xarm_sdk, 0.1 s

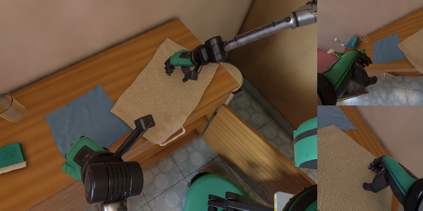R 412 -491 860, 1 2 -100, 95 -32 1, 49, tips 15 15 125, 21 78 126, 4 79 125, -12 79 122, -28 81 109. L 533 -97 1033, 0 1 -100, -95 32 0, 45, tips 15 -17 124, 21 -77 126, 4 -77 125, -12 -78 122, -28 -80 109. Camera 372 -41 1518, 11 -42 -90, -97 -24 -1
right.set_servo_cartesian([411.9, -491.5, 860.2, 179.7, -1.1, 71.5])
right.set_gripper_position(433)
right.move_thumb(15.0, 14.5, 124.6)
right.move_index(20.8, 78.3, 125.7)
right.move_middle(3.9, 78.5, 125.3)
right.move_ring(-12.4, 79.2, 121.7)
right.move_little(-28.0, 81.0, 109.3)
left.set_servo_cartesian([533.1, -97.3, 1032.8, 179.8, 0.5, -108.8])
left.set_gripper_position(397)
left.move_thumb(15.3, -16.9, 124.5)
left.move_index(20.9, -76.9, 125.6)
left.move_middle(4.1, -76.5, 125.3)
left.move_ring(-12.4, -77.8, 121.7)
left.move_little(-27.6, -79.7, 109.3)

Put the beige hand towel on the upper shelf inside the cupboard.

right.set_servo_cartesian([393.2, -556.1, 860.7, 180.1, -0.8, 69.8])
right.set_gripper_position(434)
right.move_thumb(14.9, 14.4, 124.7)
right.move_middle(4.0, 78.3, 125.5)
right.move_ring(-12.4, 79.4, 121.7)
right.move_little(-27.9, 81.2, 109.3)
left.set_servo_cartesian([529.1, -121.4, 992.3, 179.9, 0.3, -116.3])
left.set_gripper_position(394)
left.move_thumb(15.3, -17.4, 124.4)
left.move_index(20.9, -77.2, 125.6)
left.move_middle(4.1, -76.4, 125.3)
left.move_ring(-12.4, -77.6, 121.7)
left.move_little(-27.6, -80.6, 109.6)
